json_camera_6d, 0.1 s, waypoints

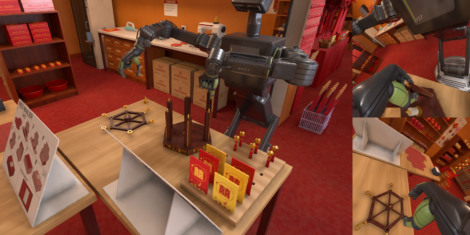R -236 -223 1151, 0 87 49, -96 14 -24, 52, tips 15 13 124, 24 81 126, 6 80 125, -10 40 66, -21 39 59. L 158 -103 1023, 1 87 50, 8 50 -86, 10, tips 16 -30 124, 16 -64 125, 7 -45 63, -10 -42 56, -22 -42 51. Base. Camera 626, 0 -87 -50
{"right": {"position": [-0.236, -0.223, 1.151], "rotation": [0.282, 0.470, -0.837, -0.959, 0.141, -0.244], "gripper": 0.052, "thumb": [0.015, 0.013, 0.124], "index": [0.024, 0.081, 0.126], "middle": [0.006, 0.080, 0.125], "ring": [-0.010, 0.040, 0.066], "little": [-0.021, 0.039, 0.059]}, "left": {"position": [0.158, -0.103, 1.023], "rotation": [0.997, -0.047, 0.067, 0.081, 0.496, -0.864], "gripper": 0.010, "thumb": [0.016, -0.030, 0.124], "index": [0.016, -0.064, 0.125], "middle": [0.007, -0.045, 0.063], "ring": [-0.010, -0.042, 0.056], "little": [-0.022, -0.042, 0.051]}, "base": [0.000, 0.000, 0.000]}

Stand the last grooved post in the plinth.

{"right": {"position": [-0.236, -0.223, 1.151], "rotation": [0.282, 0.470, -0.837, -0.959, 0.141, -0.244], "gripper": 0.052, "thumb": [0.015, 0.012, 0.124], "index": [0.024, 0.081, 0.126], "middle": [0.006, 0.081, 0.125], "ring": [-0.010, 0.040, 0.066], "little": [-0.021, 0.039, 0.059]}, "left": {"position": [0.151, -0.107, 1.033], "rotation": [1.000, -0.014, 0.012, 0.017, 0.499, -0.867], "gripper": 0.000, "thumb": [0.016, -0.042, 0.120], "index": [0.017, -0.053, 0.121], "middle": [0.007, -0.045, 0.063], "ring": [-0.010, -0.042, 0.056], "little": [-0.021, -0.041, 0.052]}, "base": [0.000, 0.000, 0.000]}
